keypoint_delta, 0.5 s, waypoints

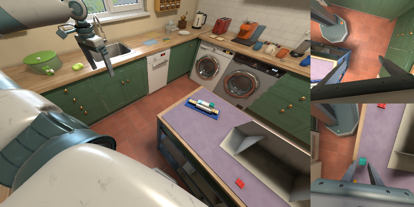R 555 601 -192, 0 100 0, 75 0 66, 44. L -289 326 500, 0 100 0, -86 0 51, 128. Base. Camera 1530, 0 77 63, 100 0 0

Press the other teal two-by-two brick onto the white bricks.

R501527502502500499501499499 L500500500499500500499500500 B500500500
